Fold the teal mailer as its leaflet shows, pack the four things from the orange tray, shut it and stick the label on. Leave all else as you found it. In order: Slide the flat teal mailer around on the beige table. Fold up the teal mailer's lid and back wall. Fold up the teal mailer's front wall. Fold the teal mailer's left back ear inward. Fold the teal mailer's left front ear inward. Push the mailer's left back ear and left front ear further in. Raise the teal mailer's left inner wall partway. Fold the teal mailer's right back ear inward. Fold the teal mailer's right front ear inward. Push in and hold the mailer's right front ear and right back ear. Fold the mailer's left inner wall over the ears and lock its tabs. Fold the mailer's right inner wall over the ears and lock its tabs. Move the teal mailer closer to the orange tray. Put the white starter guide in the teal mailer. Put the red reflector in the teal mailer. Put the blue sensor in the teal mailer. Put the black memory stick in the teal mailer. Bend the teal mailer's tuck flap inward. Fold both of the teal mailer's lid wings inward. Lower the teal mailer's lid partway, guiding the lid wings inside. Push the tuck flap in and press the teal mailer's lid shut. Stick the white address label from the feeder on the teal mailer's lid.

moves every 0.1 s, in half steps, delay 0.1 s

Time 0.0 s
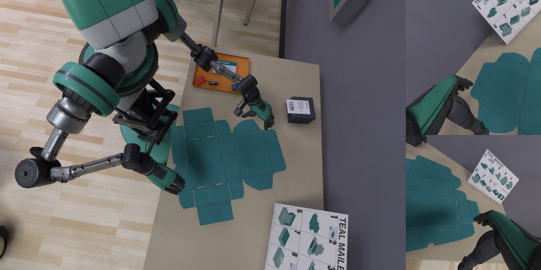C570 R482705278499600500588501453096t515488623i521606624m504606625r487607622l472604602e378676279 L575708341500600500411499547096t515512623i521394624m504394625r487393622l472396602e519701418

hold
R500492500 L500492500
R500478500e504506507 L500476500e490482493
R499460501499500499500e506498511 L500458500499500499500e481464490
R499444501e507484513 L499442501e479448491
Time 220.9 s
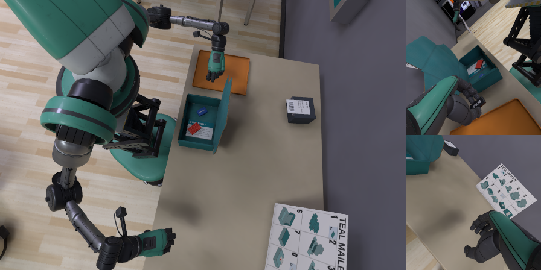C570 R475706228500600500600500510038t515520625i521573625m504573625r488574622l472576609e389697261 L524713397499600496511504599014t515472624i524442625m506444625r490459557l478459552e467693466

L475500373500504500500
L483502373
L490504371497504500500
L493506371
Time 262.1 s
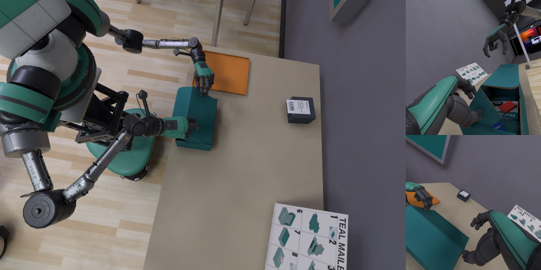C570 R497684329520597515598480501057t515510624i524583626m506583625r490540566l479539560e412660255 L514710378501573431460563566031t515477624i524430625m506430625r490460566l479461560e428709447

R510490631483522517500
R510490629483520517500e620480626 Li500506499
R508492616485518516500e594472624 Lt500497500
R506494592489516512500e566474605
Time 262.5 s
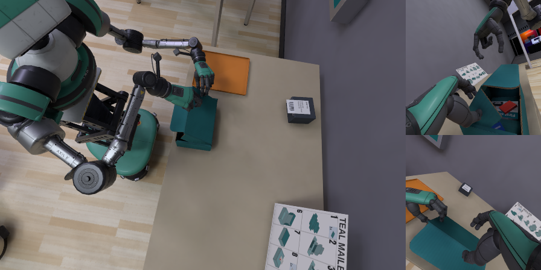C570 R499682354509600503599491488057t515510624i524583626m506583625r490540566l479539560e436657279 L515709378501573431460563566031t516476624i524431625m506430625r490460566l479461560e428708447

R504498559493510507500
R502498527
hold
R499500499500500500500
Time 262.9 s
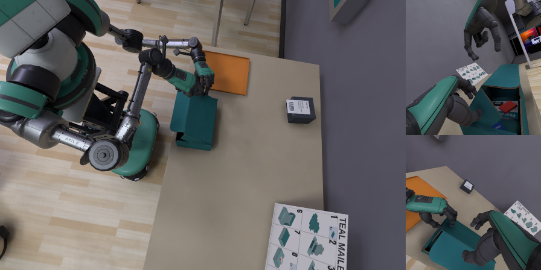C570 R500682362506600499599494484057t515510624i524583626m506583625r490540566l479539560e441655288 L515710378501572431460563566030t515476624i524431625m506430625r490460566l479461560e428708447

Lt500498500i499505499
R499502501
R496520499
R491544497500498497500
R490562496 L500500500t500499499
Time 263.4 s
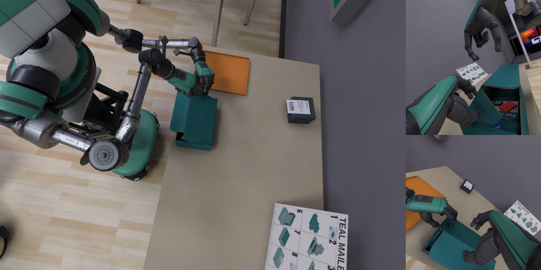C570 R499686361506600499599494484057t515510624i524583626m506583625r490540566l479539560e441657287 L515709378501573431460563566030t515476625i524431625m506430625r490460566l479461560e428708447

R491564497500498497500
R494556497500498497500
R497546497
R499540499 Li499504499
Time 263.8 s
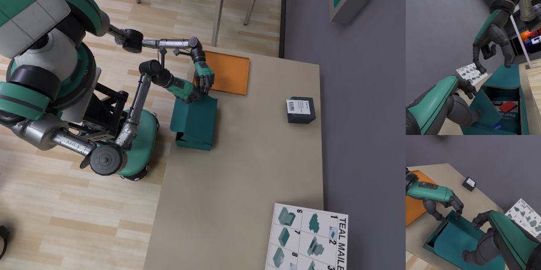C570 R498696361508600499599492486057t515510624i524583626m506583625r490540566l479539560e439663285 L515709378501573431460563566030t515476624i524431625m506430625r490460566l479461560e428708447

R500536500e496510496
R500524500 Lt500499500
R500510500
Li500501499
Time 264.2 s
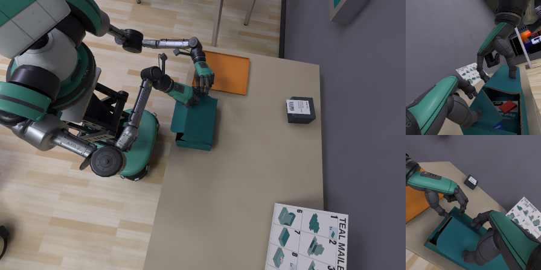C570 R498702361508600499599492486058t515510624i524583626m506583625r490540566l479539560e438664285 L515710378501573431460563566029t515476624i523433625m506430625r490460566l479461560e428708447

hold
Rt500501500 Lt500500501i500499500
L503496514t500506501i501493501m500495500
L512490542t500513500i501486501m500489500
L525484557510500501500t500517500i501482501m500484500
Ri500500499 L539482549530500504500t500518500i500481501m500482500
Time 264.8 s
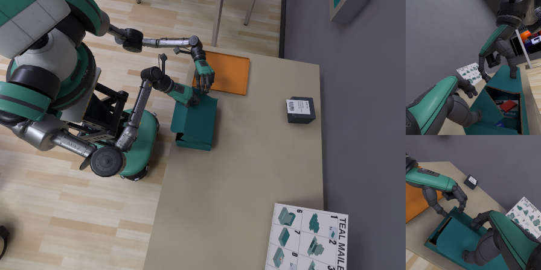C570 R498702361508600499599492486058t515510624i524583626m506583625r490540566l479539560e438664285 L516708383501573431459563566045t515484625i524424625m506423625r490460566l479461560e430706450

L551484527548498508500t500517500i500482500m500482500
Rt500501500 L557488507560498507500t500517499i499486500m500482500
L556500490565498507500t500515498i500486499m500485500
Ri500500501m500500501 L553520476567496506500
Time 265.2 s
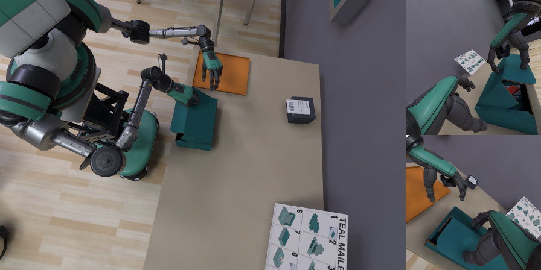C570 R498702361508600499599492486058t515510624i524583625m506583625r490540566l479539560e438664285 L526707389497591459457536583089t515506624i524402626m506400626r490460566l479461560e445693451

L546540464561496506500i500494499
L536558454554496505500
Rm500499500 L522562454544498503500
L509556462530500501500
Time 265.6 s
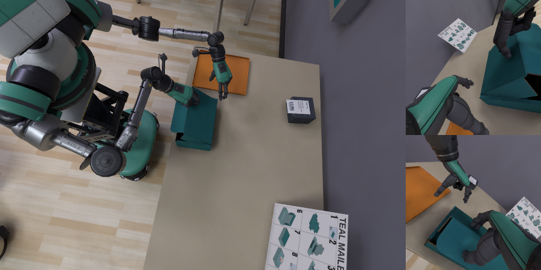C570 R498702361508600499599492486058t515510624i524583626m506584626r490540566l479539560e438664285 L534716384493600498454498589096t515512623i523395625m506394626r490460566l479461560e455683439

L499546472517500500500
L491540478508500500500
L487538479506500500500
Rt500502501 L484538482
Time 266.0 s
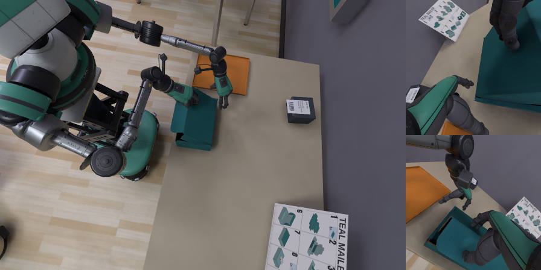C570 R498702361508600499599492486058t515510624i524583626m506583626r490540566l479539560e438664285 L534725379492599510454487588096t515512623i523396625m506394626r490460566l479461560e456684434

Rm500499499 L487530485
Ri500499499 L491516492
hold
Rt500503500i500498500m500497500 L499500499
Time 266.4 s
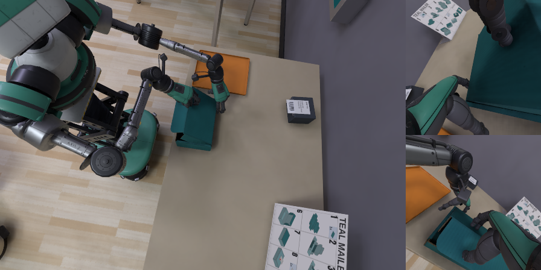C570 R498702361508600499599492486057t515511625i524583625m506583625r490540566l479539560e438664285 L532730376492599511454487588096t515512623i523396625m506394626r490460566l479461560e455686434

Rt500506499i500497500m500496500r500500498l500500498
Rr500500497
Rl500500497 Li501498499
R500506500500500494500r500500497 Li501497499
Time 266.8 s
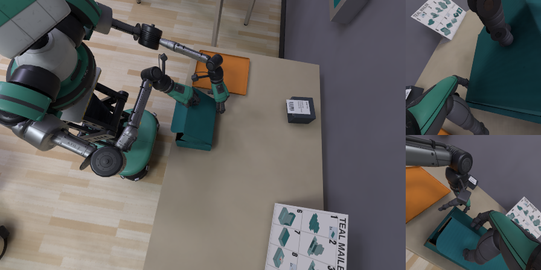C570 R498702361508600499599492486053t515514624i524581625m506582625r490540563l479540558e438664285 L532730376492599511454487588096t515512623i523396625m506394626r490460566l479461560e455686434

R500514503497500480500t500502500r500500497l500500498
R501524504497500469500t500504500i500496501m500495500l500500498
R506530506496500463500t500503500i500498500m500497500r499501498l500501498
R510534504495500465500t501502500i500498500 Li500501500
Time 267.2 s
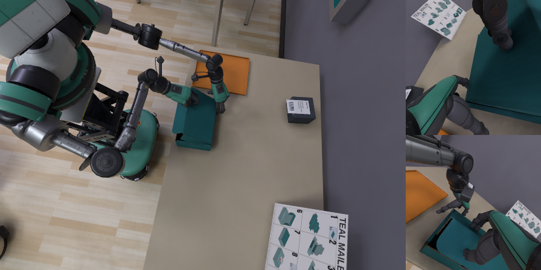C570 R499706361526597496596474486050t514514624i524578625m506578625r490540560l479540555e437667284 L532730376492599511454487588096t515512623i524393624m506394626r490460566l479461560e455686434

R514534503495500470500r500501501
R520532500498500479500t502501500r500500502l500499501e499512504
R524530498498500487500l501499502
R520530497500500492500t502500500i500503500m500503500r500499505l500499505 Li501501501
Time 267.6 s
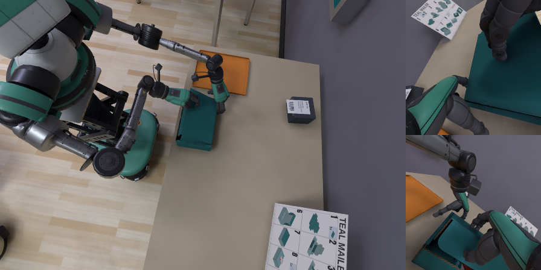C570 R502712361540592494591460487051t513512624i524578625m506577625r490541562l478540556e436670285 L532730376492599511454487588096t515512623i523393624m506394626r490460566l479461560e455686434

R510534498498502490500t502499500i500505500m500505500
R499494501500500500500r500499503l500500502 L500500500500500500500
Rt502502500r500500501l501500501
Rt502503500 Li502503501
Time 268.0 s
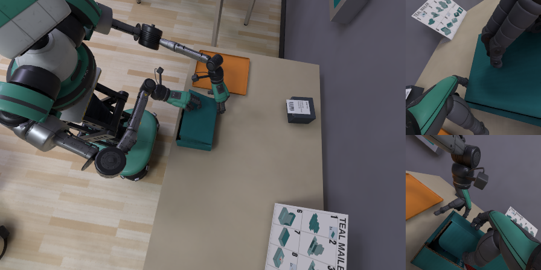C570 R503712361540591494591459488060t514508624i524582625m506582625r490540566l479539559e436671285 L532730376492599511453487587096t515512623i523393624m506394626r490460566l479461560e455686434

Rt502504500
R501500499500500500500t502504500 Li502503501
R501502499t502505500
R503510500500502497500
R504518499500502492500t502506500r500500501
R504524499500502492500
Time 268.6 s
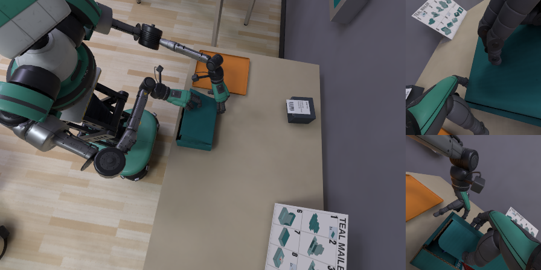C570 R503713361540591494590459487059t515508624i524583625m506582625r490540566l479539560e436672285 L532730376492599511453487587096t515512623i524394624m506394626r490460566l479461560e455686434

R504522499500502492500t502507501 Li501502500
R504516499e500502503 Li501503501
hold
R504500499500500497500 Li501503501
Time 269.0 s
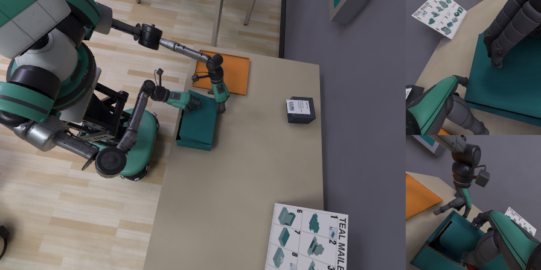C570 R503717361544589493588455487057t515510625i524583625m506582625r490540567l479539560e436673286 L532730376492599511453487587096t515512623i524395624m506394626r490460566l479461560e455686434

R503500500t502506500 Li501505501
Li501506501
R500504503502502510500 Li501505501
R494508503505502524500t501505500 Li500506502
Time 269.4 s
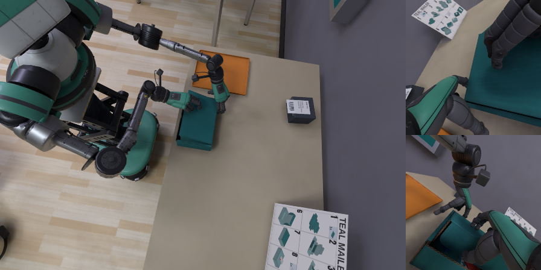C570 R503717361541591494590459486057t515511625i524583625m506583625r490540567l479539560e436673286 L532730376492599511453487587096t515512623i523399625m506394626r490460566l479461560e455686434

R489508506506502537500 Li500507503
R485506505507502545500 Li500508502
R489504503507500545500m500497501 Li501505501
R493506502507500545500m500495500e510488507 Li501501500
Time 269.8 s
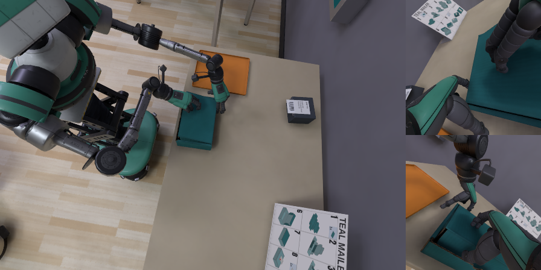C570 R500718362517598497597482484060t516511625i524584625m507588625r490540567l479539560e437672287 L532730376492599511453487587096t515512623i523405627m506394626r490460566l479461560e455686434

R497510500506500539500t500505499i500498500m500493500
R500510500505500535500m500492500 Li500498500
R500512500505500527500t499501499m500493500
R499516501503500517500t499497500 Li500498499
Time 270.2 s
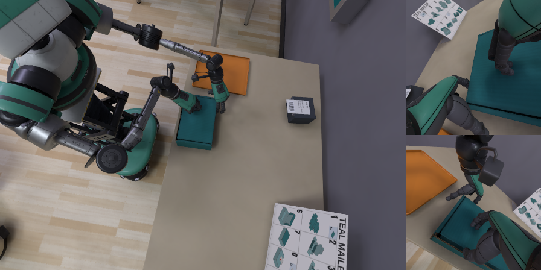C570 R499720362493600501599507484051t516516624i524583625m507582625r490540567l479539560e438671289 L532730376492599511454487588096t515512623i524403627m506394626r490460566l479461560e455687434

R497516500t499495500
R499510499500500503500 Li500497499
R499506499m500502500 Li500493499
Li500493499
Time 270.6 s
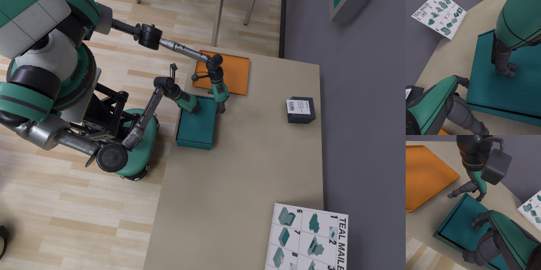C570 R498721362490600502598510484056t515511624i524583625m507580625r490540567l479539560e438671289 L532730376492599511454487588096t515512623i524398625m506394626r490460566l479461560e455687434

Rm499503500 Li500495499
Ri500499501m499503501
hold
R500502500m500503501 L501496501
R500486500m500503500 L506486503
R497468494 L510474507
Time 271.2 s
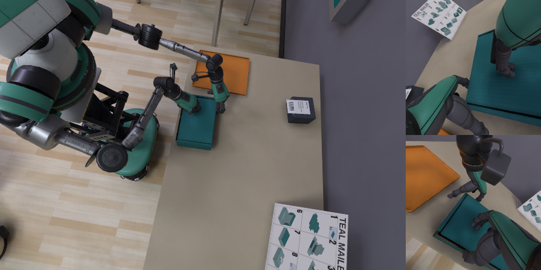C570 R498721362490600501598510484057t515511624i524583626m506582626r490540567l479539560e438671290 L532729376492599511454487588096t515512623i524394624m506394626r490460566l479461560e455686434

R485448472500498497500 L514456511
R469446445500496494500m501499500e475474437 L513440518500498497500
R453454419500494489500e454476412 L503424523496492490500
R444464405500494489500e436482399 L489416526490484485500
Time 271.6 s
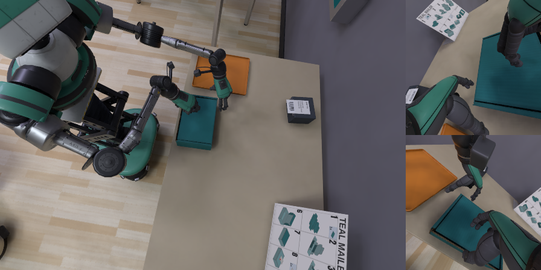C570 R493711353494600501599506486057t515511624i524582626m506583626r490540567l479539560e434667279 L535718379494599509452489587096t515512623i524394624m506394626r490460566l479461560e456683437

R439472399500494489500e420486395 L478414529487478482500
R441472399500492489500e408480400 L477414530485474478500
R440472398498492487500e395474404 L485424530484472473500
R441472396498492490500e384466413 L496436527481470471500
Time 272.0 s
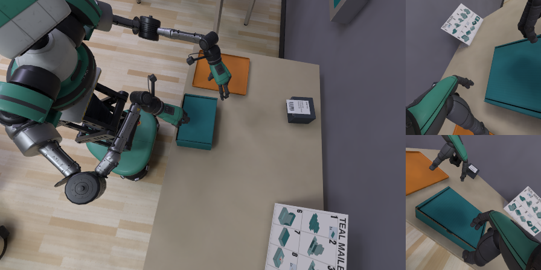C570 R482705333503600501600497491057t515511624i524582626m507583626r490540567l479539560e416663258 L532701385510600500437506577096t515512623i524394624m506394626r490460566l479461560e450687449

R441472396500492500500 L516458521481470471500
R446472398503490511500 L533474518481468471500
R447474396507486518500 L546492516481468471500
R447474396514480517500 L551500513481468468500
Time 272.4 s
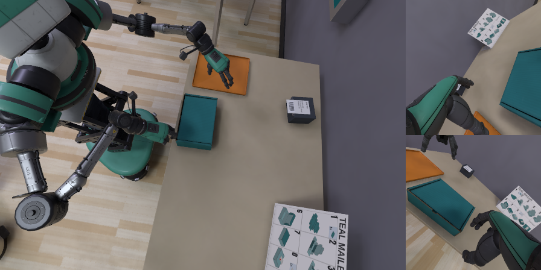C570 R471700315500600502600500497057t515511624i524582626m507583626r490540567l479539560e390655246 L537694388528596492426527562096t515512623i524394624m506394626r490460566l479461560e445691454

R444472394519478507500 L554502510481468468500
R441472394521478495500 L553502509481468468500
R440472395519482483500 L553502509481468468500
R440470395515488473500e337454546 L554502510482468466500
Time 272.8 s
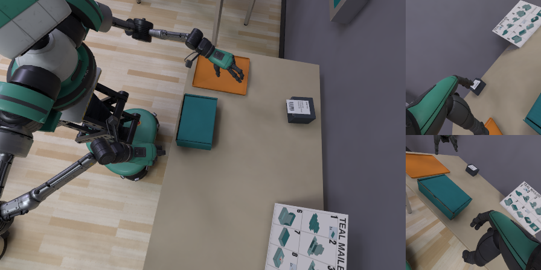C570 R460695295497599514599501512057t515511624i524582626m507583626r490540567l479539560e358643246 L548694391550586489423550540096t515512623i524394624m506394626r490460566l479461560e441698450

R440470395506494467500e353466561 L557504510482466466500
R441472396499500466500e368488568 L555502512482466469500
R441476402491506469500 L551506510482470472500
R446476412488510472500 L545502508487474473500e491520422
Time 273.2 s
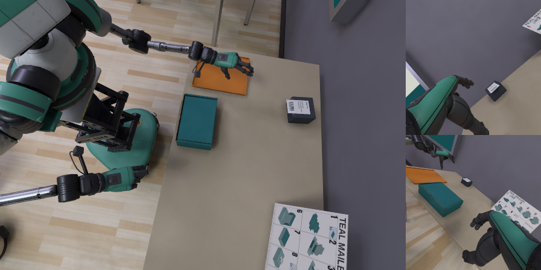C570 R447688272521596516596476514057t515511624i524582626m507583626r490540567l479539560e330639259 L561694393571570492431571514096t515512623i524394624m506394626r490460566l479461560e438705436

R456482430487510479500 L534506505490478479500e495512436
R469488451488508486500 L526504502493484485500e498506451
R485494475
R496498490
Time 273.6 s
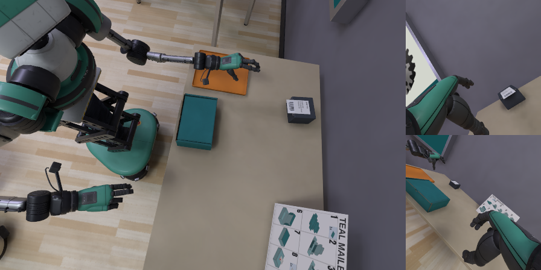C570 R440686261533594507594467511057t515511624i524582626m507583626r490540567l479539560e320643268 L566695394578562497438579503096t515512623i524394624m506394626r490460566l479461560e437706426

hold
hold
hold
Le504496513
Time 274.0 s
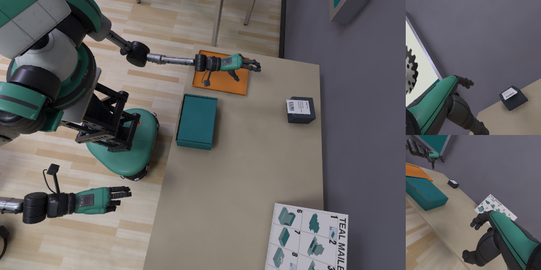C570 R440686261532594507594467511057t515511624i524582626m507583626r490540567l479539560e320643268 L566695394579562497438579502096t515512623i524394624m506394626r490460566l479461560e437706426

Le512488539
L501500499e521478559
L500502500e524472567
L499502499e525466566
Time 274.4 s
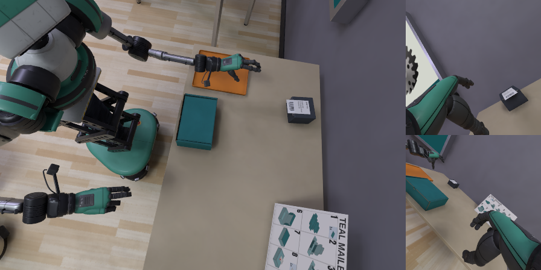C570 R440686261532594507594467511057t515511624i524582626m507583626r490540567l479539560e320643268 L567695394579561497439579502096t515512623i524394624m506394626r490460566l479461560e440703436

Le525460563
L499500499e528454557
L500502500e528450552
Le526448548
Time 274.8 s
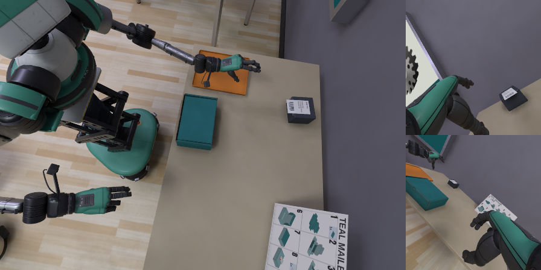C570 R440686261532594507594467511057t515511624i524582626m507583626r490540567l479539560e320643268 L566695394579561498439579502096t515512623i524394624m506394626r490460566l479461560e446694447

L500502500e526444542
L499502501500502503500e526442536
Le520448528
hold
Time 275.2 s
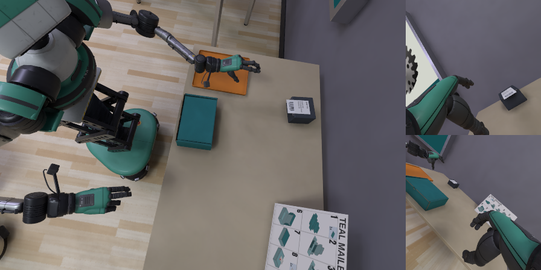C570 R440686261532594507594467511057t515511624i524582626m507583626r490540567l479539560e320643268 L567695394579561497439579502096t515512623i524394624m506394626r490460566l479461560e450683454

hold
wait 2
L500500500
B504499500
B512496500
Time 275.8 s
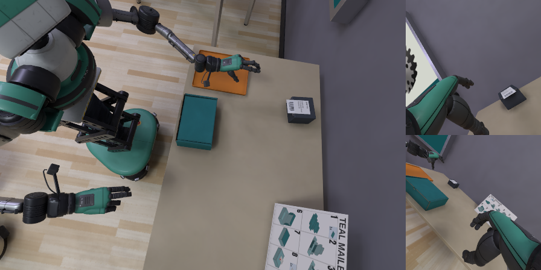C570 R440686261532594507594467511057t515511624i524582626m507583626r490540567l479539560e321643267 L567695394579562497438579502096t515512623i524394624m506394626r490460566l479461560e451682455

B520493500
B527491500
B533489500
B539487500
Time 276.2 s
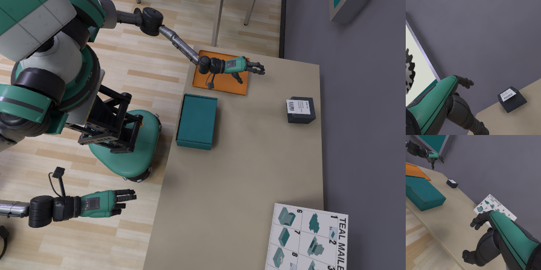C570 R448686256532594507594467511057t515511624i524582626m507583626r490540567l479539560e330643262 L574695390579562497438579503096t515512623i524394624m506394626r490460566l479461560e460682450

B542486500
B544485500
B544485499
B542486499
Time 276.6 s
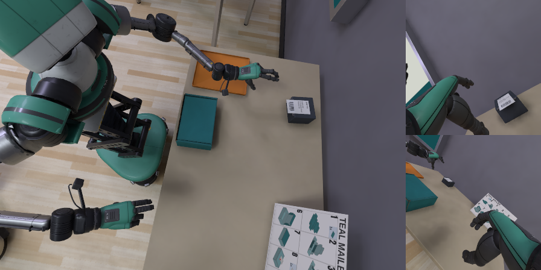C570 R464686248532594507594467511057t515511624i524582626m507583626r490540567l479539560e346643254 L590695381579562497438579503096t515512623i524394624m506394626r490460566l479461560e476682441

B539487500
B534488500
B528490500
B521493500
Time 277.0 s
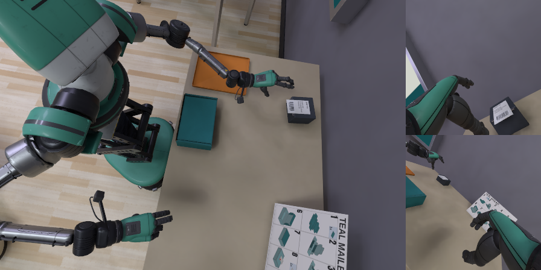C570 R478686240532594507594467511057t515511624i524582626m507583626r490540567l479539560e359643247 L604695373578562497438579503096t515512623i524394624m506394626r490460566l479461560e489682434

B514496500
hold
hold
hold
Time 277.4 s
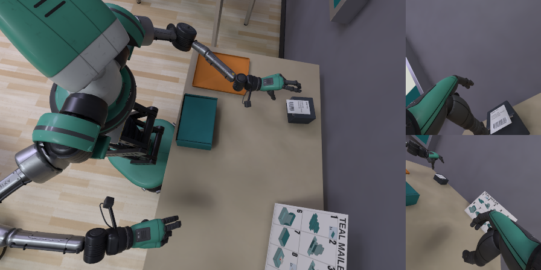C570 R483686238532594507594467511057t515511624i524582626m507583626r490540567l479539560e362643245 L609695371578562497438579503096t515512623i524394624m506394626r490460566l479461560e493682432

hold
hold
hold
hold
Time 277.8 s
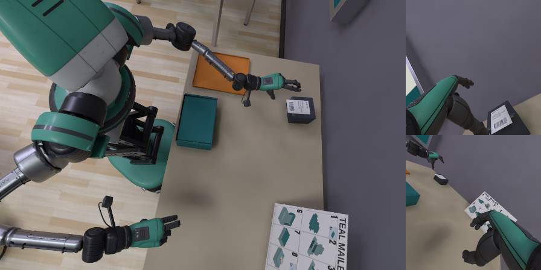C570 R482686238532594507594467511057t515511624i524582626m507583626r490540567l479539560e362643245 L609695371579562497438579503096t515512623i524394624m506394626r490460566l479461560e493682432

hold
hold
hold
hold
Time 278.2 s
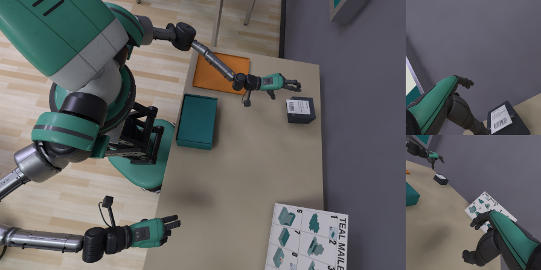C570 R482686238532594507594467511057t515511624i524582626m507583626r490540567l479539560e362643245 L608695371579562497438579503096t515512623i524394624m506394626r490460566l479461560e493682432

R500508500e501500501 L501508499e493530490
R500524500e504508504 L501524499e480576475
R503542500e506522506 L501548499e472614462
R503552500501500501500e507536507 L501556501e469626454
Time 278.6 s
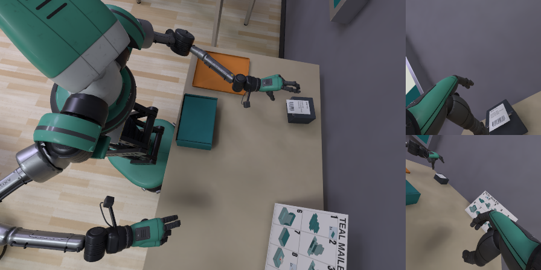C570 R482690238532594507594467511057t515511624i524582626m507583626r490540567l479539560e363645246 L608700371578562496438578503096t515512623i524394624m506394626r490460566l479461560e490695428

R503556500e506544511 L501554501e469622448
R500548500500500500500e503550514 L500544503e473610447
R497534500e500552517 L499528501e481596448
R497514500499500499500e498544517 L499506501e485574449
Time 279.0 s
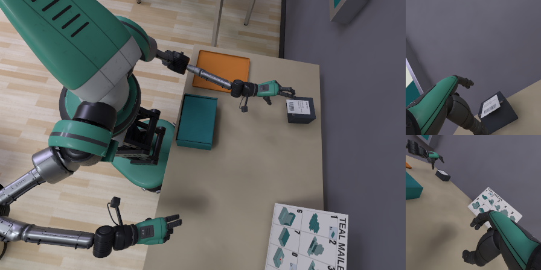C570 R482701238532595507594468511057t515511624i524582626m507583626r490540567l479539560e363654248 L608711371578563496438578503096t515512623i524394624m506394626r490460566l479461560e485717418

R497502500 L499494501500498497500e489542462
Le494512480
hold
hold
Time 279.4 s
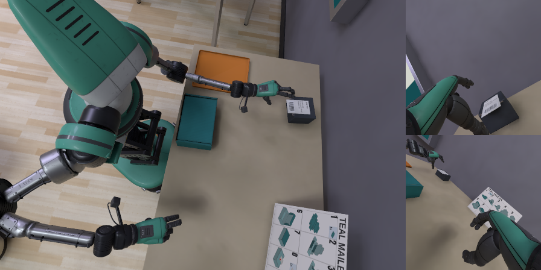C570 R482700238532594507594467511057t515511624i524582626m507583626r490540567l479539560e363657250 L608709371579562497438579503096t515512623i524394624m506394626r490460566l479461560e483722413

hold
hold
Le510486529
L499500499500502500500e522470555
